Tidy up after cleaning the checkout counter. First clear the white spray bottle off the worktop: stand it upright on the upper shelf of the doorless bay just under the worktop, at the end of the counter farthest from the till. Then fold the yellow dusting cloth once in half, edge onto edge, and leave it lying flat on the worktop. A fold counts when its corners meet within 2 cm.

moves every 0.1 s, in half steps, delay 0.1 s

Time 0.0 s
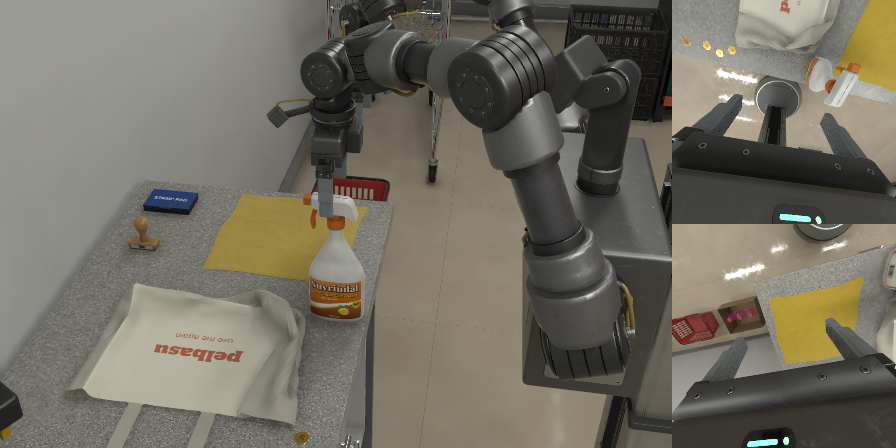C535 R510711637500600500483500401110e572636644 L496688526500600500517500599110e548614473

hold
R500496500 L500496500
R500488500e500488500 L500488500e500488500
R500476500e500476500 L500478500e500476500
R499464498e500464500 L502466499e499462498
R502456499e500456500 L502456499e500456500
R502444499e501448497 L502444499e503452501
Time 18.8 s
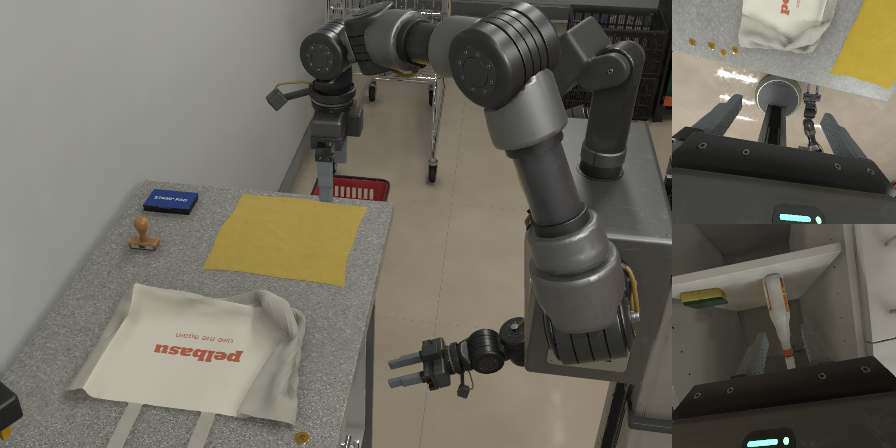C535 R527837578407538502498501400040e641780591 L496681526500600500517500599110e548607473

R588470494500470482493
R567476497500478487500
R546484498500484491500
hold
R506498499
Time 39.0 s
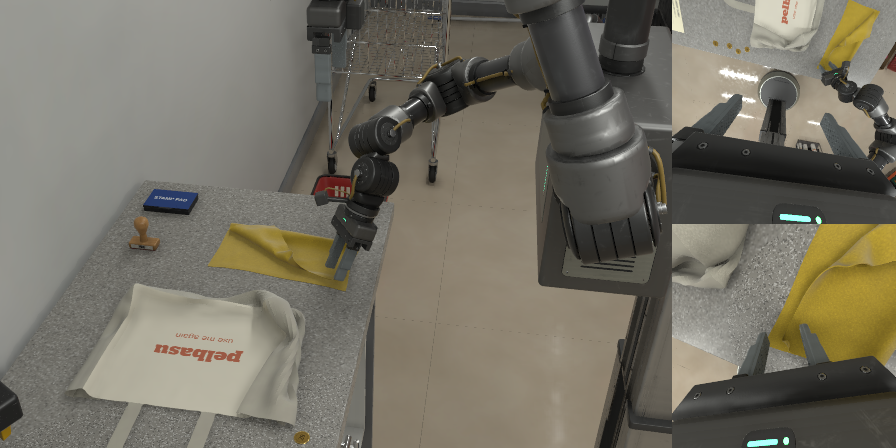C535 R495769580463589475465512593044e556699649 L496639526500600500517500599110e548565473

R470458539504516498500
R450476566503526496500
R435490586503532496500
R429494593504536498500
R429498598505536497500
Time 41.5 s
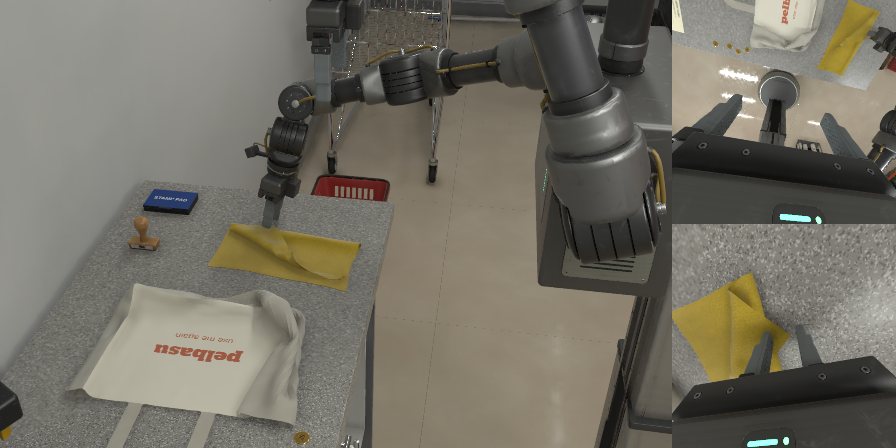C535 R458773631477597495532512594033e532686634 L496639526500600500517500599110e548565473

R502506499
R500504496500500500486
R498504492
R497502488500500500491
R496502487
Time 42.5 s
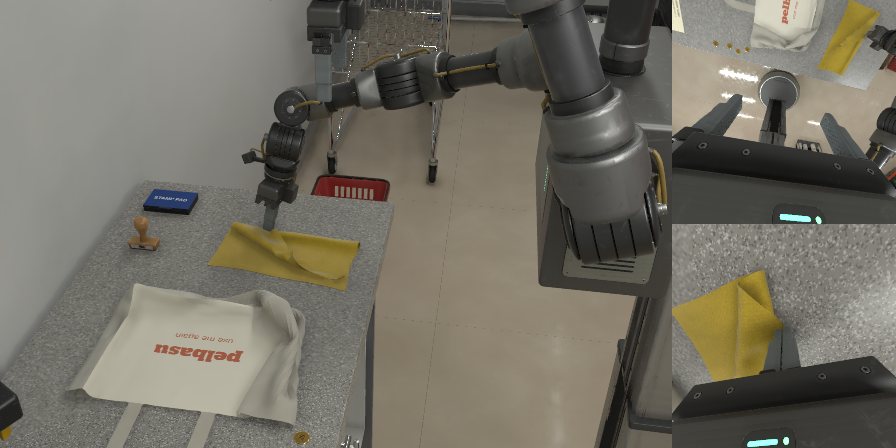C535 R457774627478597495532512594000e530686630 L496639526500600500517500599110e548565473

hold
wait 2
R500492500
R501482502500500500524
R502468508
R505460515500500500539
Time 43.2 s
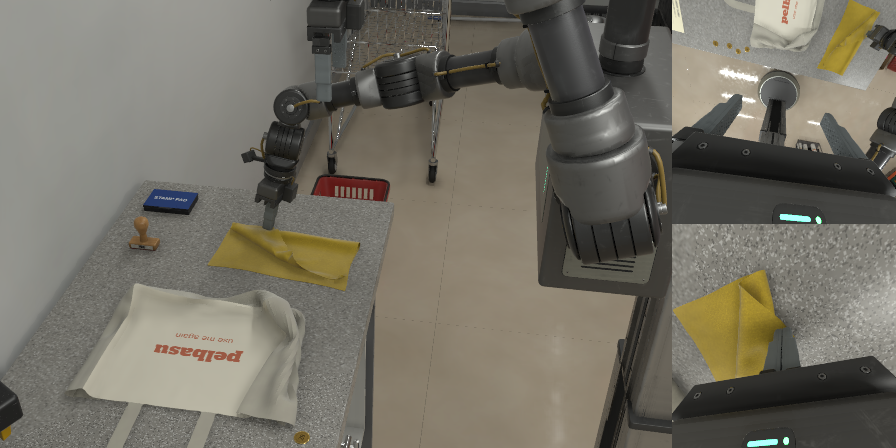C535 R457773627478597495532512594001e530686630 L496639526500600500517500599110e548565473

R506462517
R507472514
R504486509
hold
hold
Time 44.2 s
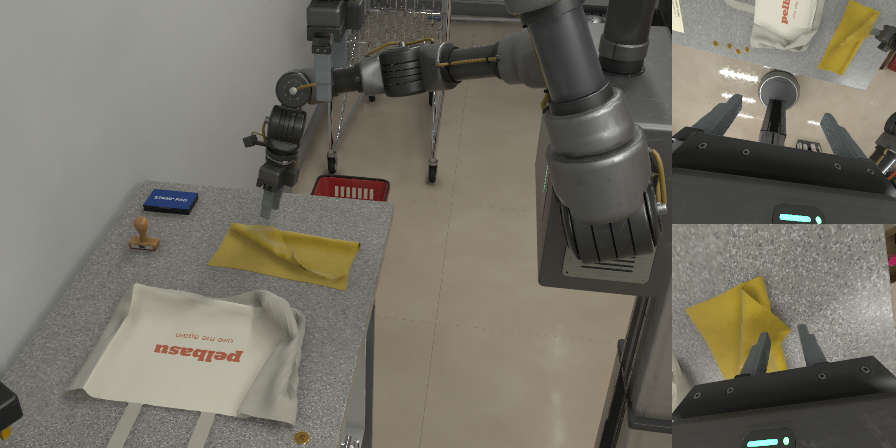C535 R458766631478597496532511594040e532683635 L496639526500600500517500599110e548565473

R499534503510500498500
R500534504507500497500
R501528506
R502518504
R504510503
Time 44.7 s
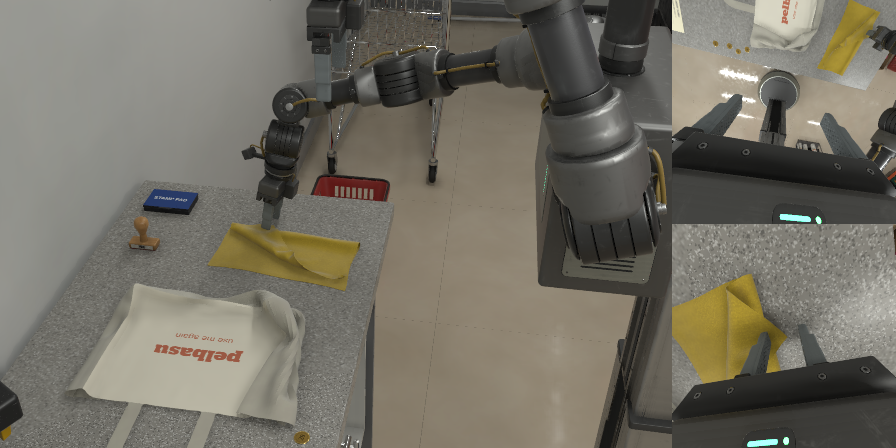C535 R458773631481598502533505594040e529685629 L496639526500600500517500599110e548565473

R500504500
hold
hold
hold
hold
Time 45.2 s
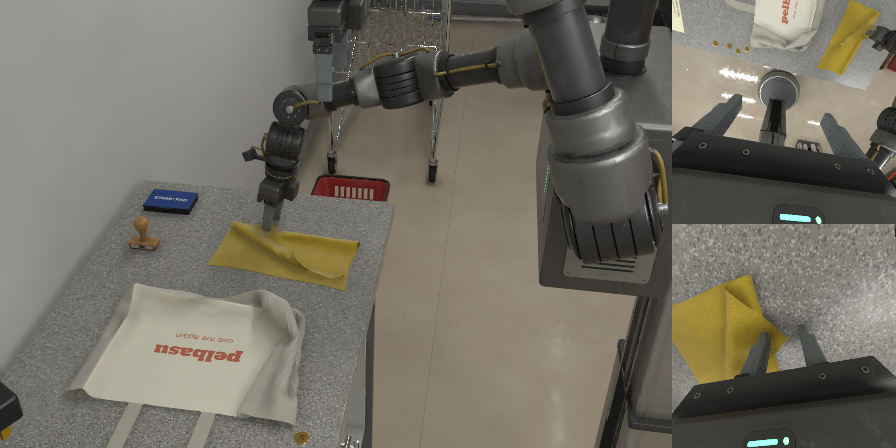C535 R458774632480598502533504594040e529685629 L497639526500600500517500599110e548565473

R501504497500510500493
R501504493500518500487
R502504490500524500500
R502504490500524500488
R501504493500518500500
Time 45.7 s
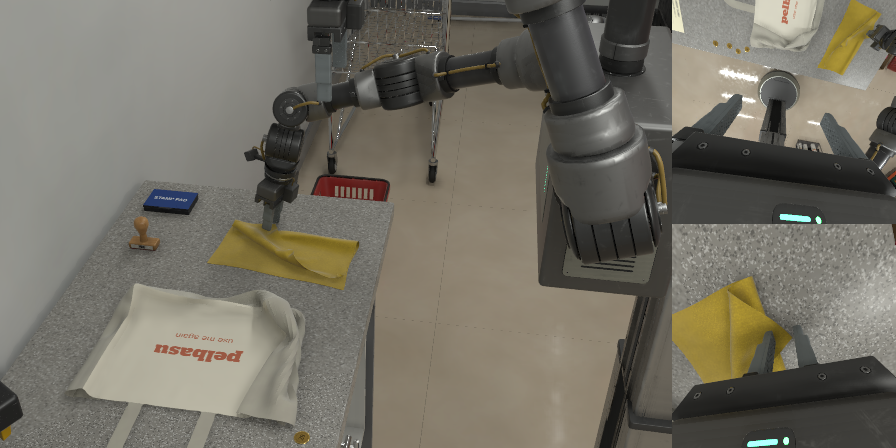C535 R458774631481598504543505590021e529686629 L497639526500600500517500599110e548565473

R498504492500508500494
R498504492
R498504492499500498497
hold
R497504495500500500494
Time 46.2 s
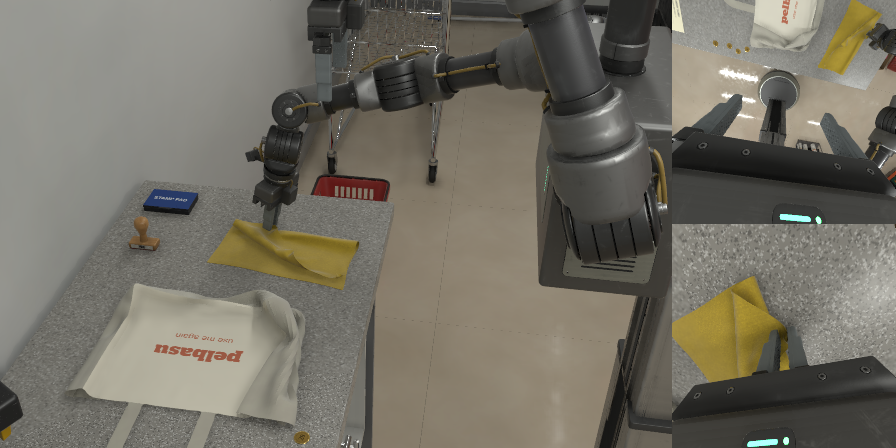C535 R458774629481598505548505588012e529687628 L497639526500600500517500599110e548565473

R497504493500500500494
R497504493
hold
R498504496
hold
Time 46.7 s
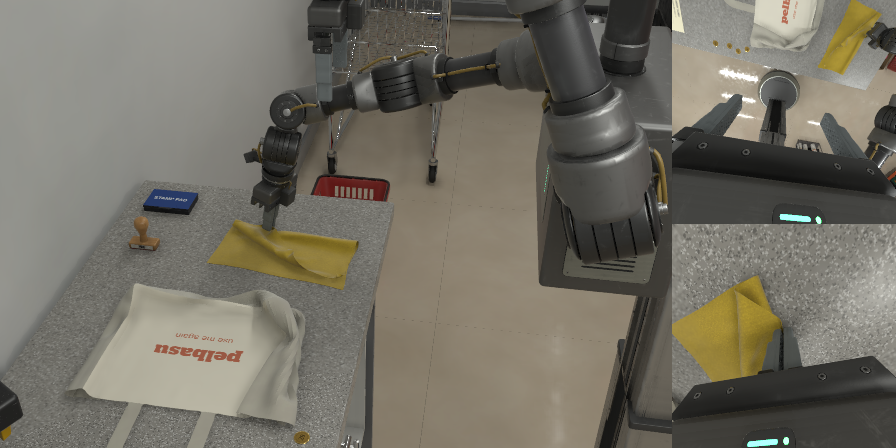C535 R457774628481598505548505588003e528686627 L497639526500600500517500599110e548565473

hold
hold
R496490497501502502500
R489472496500504504500
R480442494499506507500
R472420491500508509500
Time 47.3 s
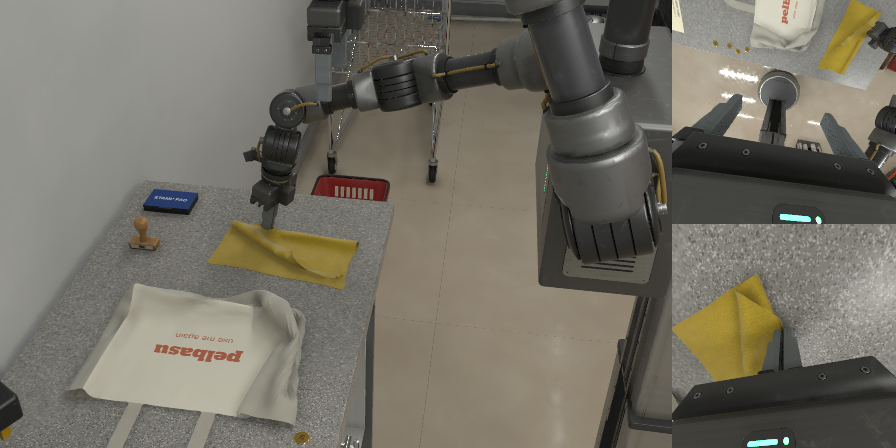C535 R456772628480598506549505587002e528686628 L496639526500600500517500599110e548565473

R465408483500510513500
R459410475501514515500
R451414468500516518500
R446420461501516520500
R439432456500516522500
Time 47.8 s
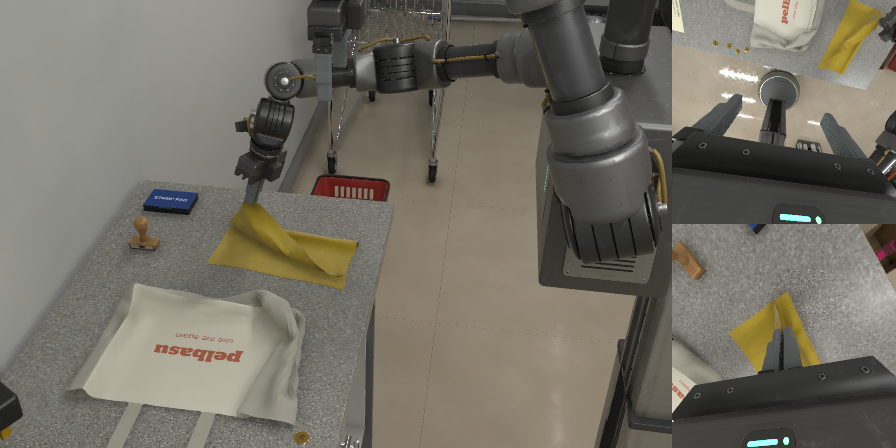C535 R448752623470595508556511582002e527678631 L497639526500600500517500599110e548565473

R436446455500516522500
R445460460500514518500
R459474471500512513500
R479488483
hold
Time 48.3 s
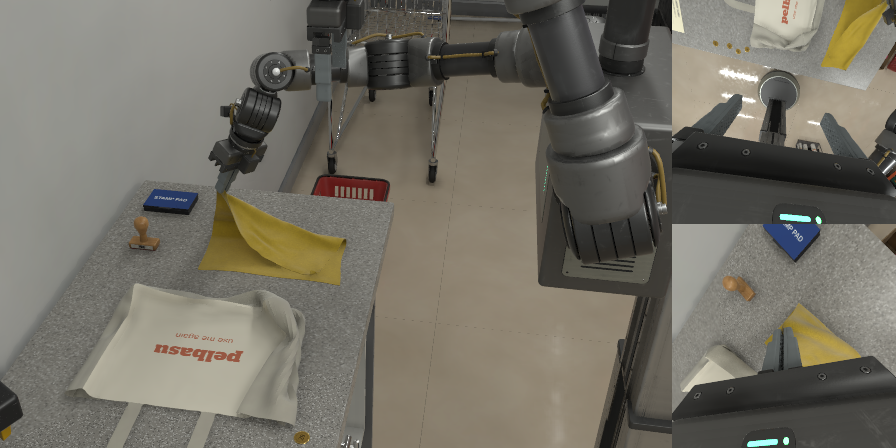C535 R434740614457589512563520575002e523675625 L496639526500600500517500599110e548565473

hold
hold
R500500500
hold
hold
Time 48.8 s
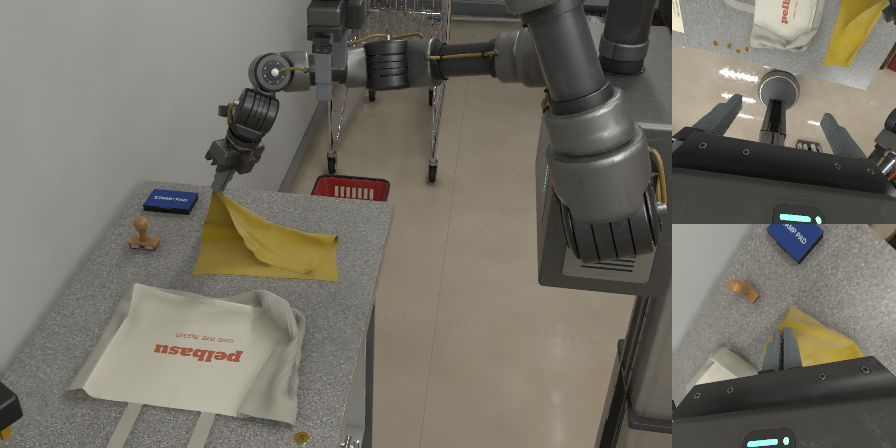C535 R433740613456589513564521574002e522675624 L496639526500600500517500599110e548565473

hold
hold
R500498500 L500502500
Re498502501 L500508500e500506500
Re498506501 L502516499e500514500
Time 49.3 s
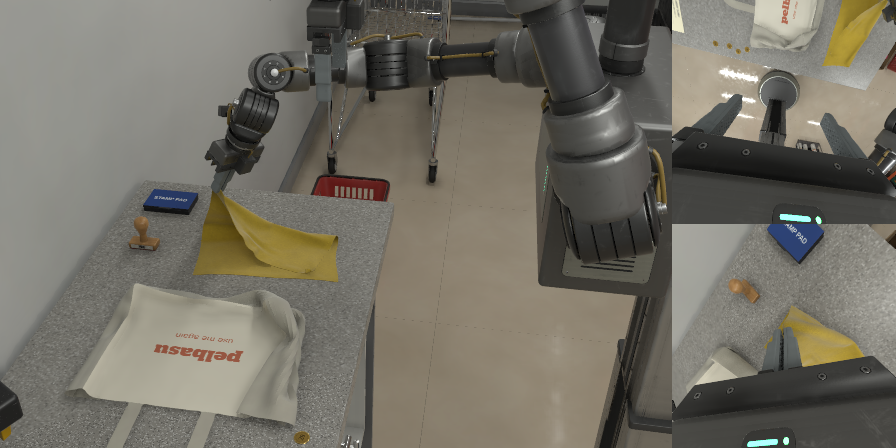C535 R433739613456589513564521574002e522675624 L496640526500600500517500599110e548565473

Re497512504 L502524499e500524500
R500498500e497514504 L500530500e500532500
Re496516502 L500536500e500538500
Re495518503 L500540500e500542500
R500498500e494520501 L500542500e502544499
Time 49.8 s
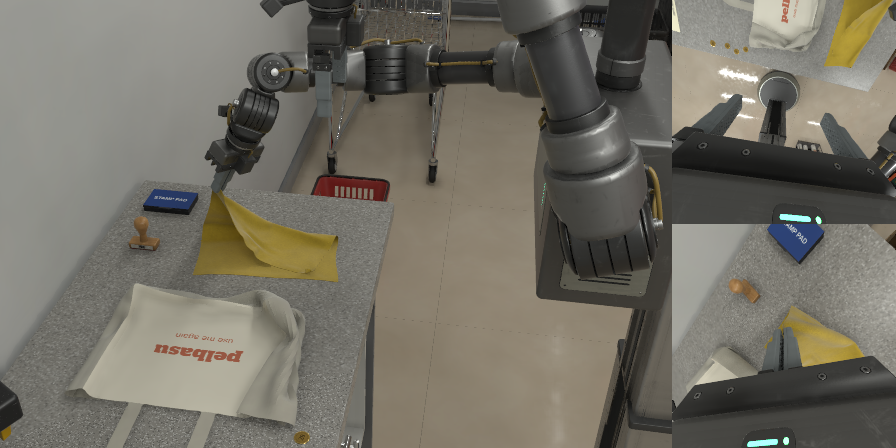C535 R433739613456589513564521574002e522678625 L496646526500600500517500599110e548570473

Re494520501 L500544500e502546499
Re495520498 L499544498e502546499
Re495518498 L502542499e500542500
Re495516498 L500538500e500538500
R502500499e495512498 L500532500e500532500
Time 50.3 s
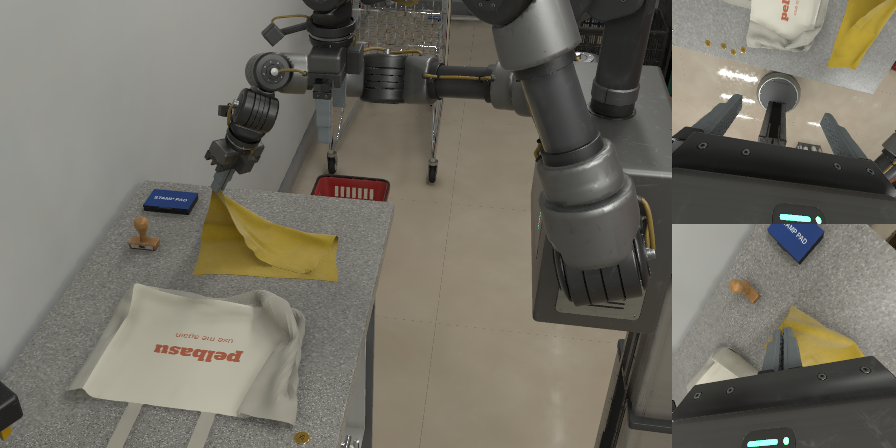C535 R433739613456589513564521574002e521682625 L496657526500600500517500599110e548581473

Re497510499 L500526500e500526500
R502502499 L502518499e500518500
L502510499e500510500
hold
hold
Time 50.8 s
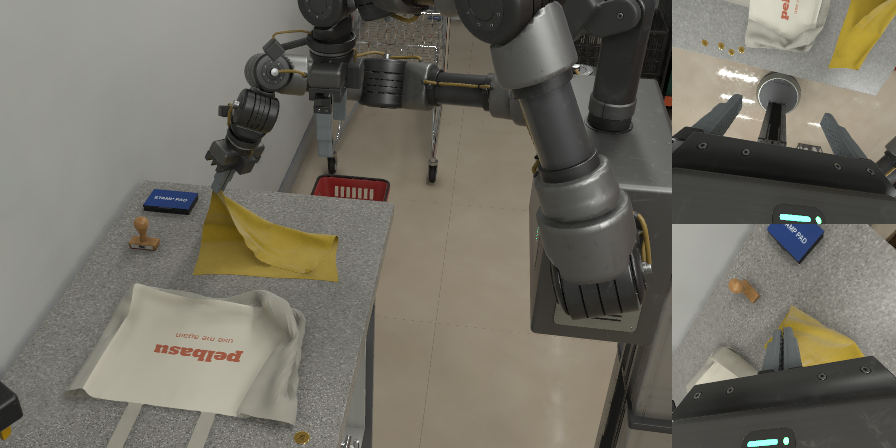C535 R433739613456589513564521574002e520685625 L496662526500600500517500599110e548587473

R500500500
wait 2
L502512504500498500500
L503526507503496501490
L504552513503494501500
L502572519505490502481
L505596524507486501500e439528498
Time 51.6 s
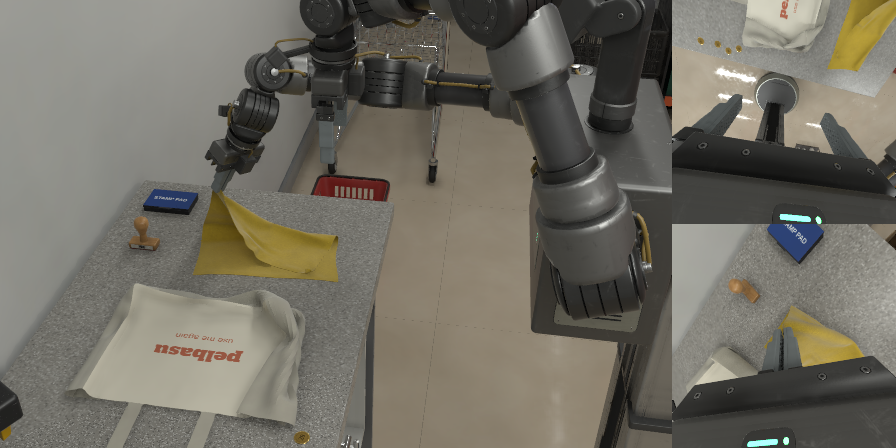C535 R433739613456589513564521574002e520685625 L497666527500600501515499599104e546588472

L505608529507484501490e428536499
L507616530507484501500
L506616531508484503490
L508614531508484503500
L508614531508484503491
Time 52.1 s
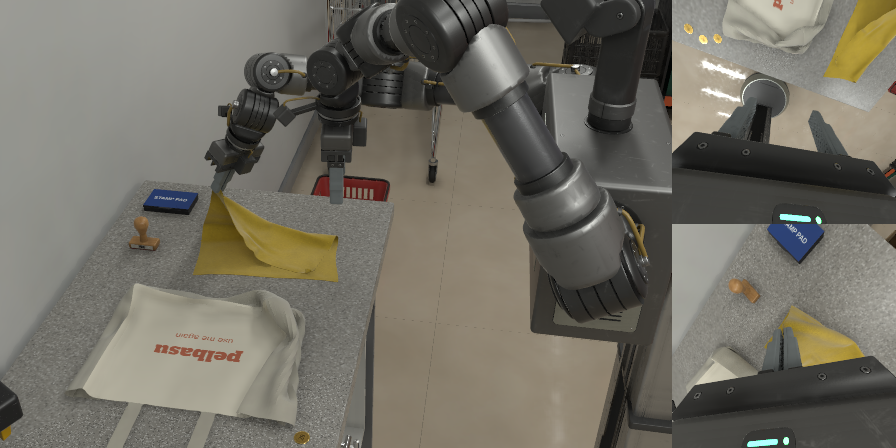C535 R433739613456589513564521574002e520685625 L498692534498600506503494600071e531596474

L509614533507484501500
L505614533508484503491e433574532
L497610541510484502500e428586530
L490604549510482502494e430594534
L478594561510478502500e439600540
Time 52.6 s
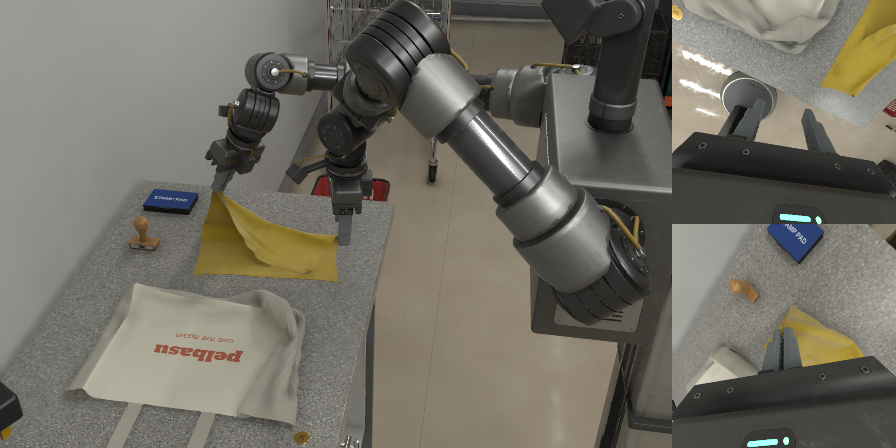C535 R433739613456589513564521574002e520685625 L500719542496599512489488599053e516612483

L472586571511476504494e447606543
L465582581513476505500e454612542
L463578584513476505493e465610548
L460578583512474503500e475612550
L460578583512474503494e487610553
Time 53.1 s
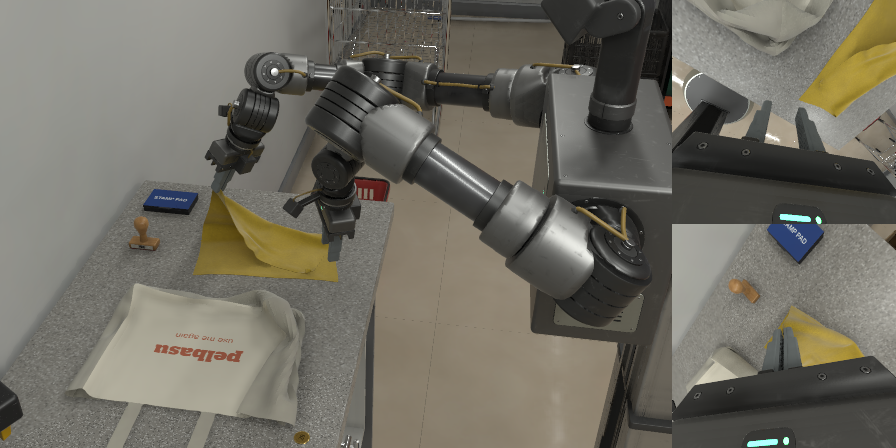C535 R433739613456589513564521574002e520685625 L493740559491598520471479593034e503638493

L460578583513474505500e494618554
L460576583512476506496e508608554
L463570575511476504500e513608551
L467560565511480504500e520588546
L476544547508484503500e519566535
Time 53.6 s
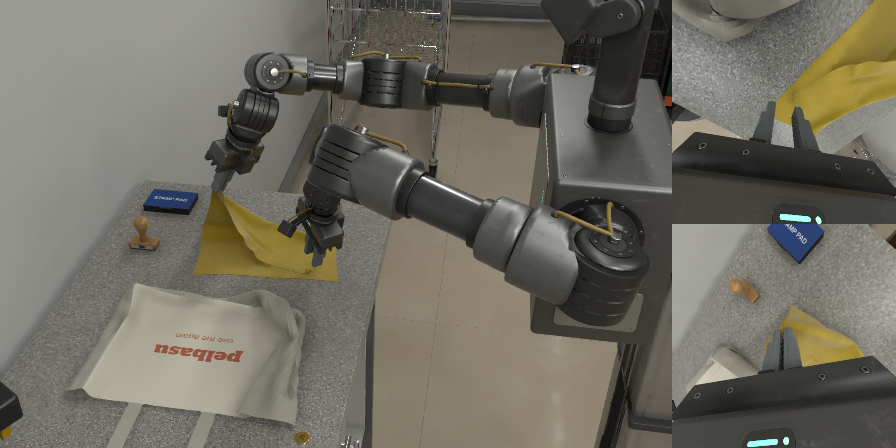C535 R433739613456589513564521574002e520685625 L484759579484595526453470583024e503664506

L483528530506490504500
L492512515
L494500507501498502497
L498500501500500500497
L500500500500500500497
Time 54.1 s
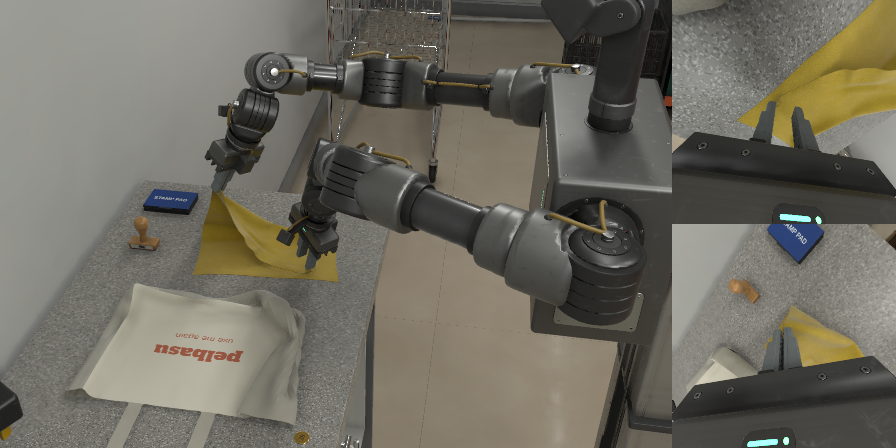C535 R433739613456589513564521574002e520685625 L480766586481594528447466578024e506674512

hold
hold
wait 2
L501508506e503522501
L500520509e504546500
L502530510e506562499
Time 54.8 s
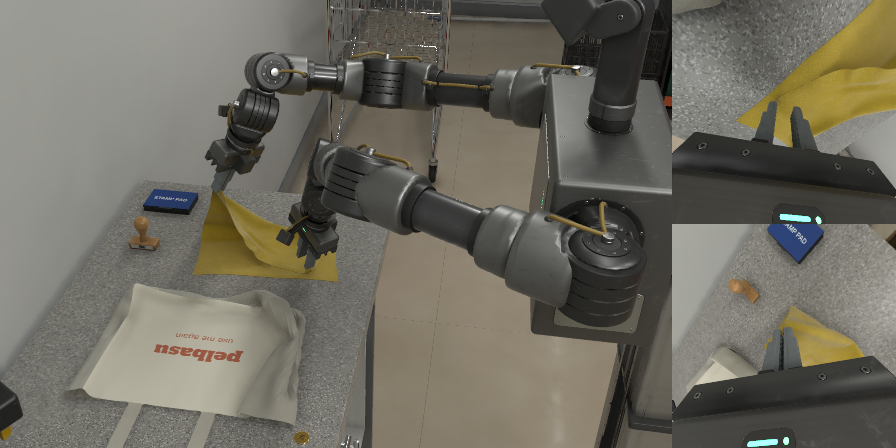C535 R433739613456589513564521574002e520685625 L480767587481594528447466578021e507675512

L498528505e508552498
L503530501e507546501
L500518500501500502491e502528499
L503510496
L504506494500500500479
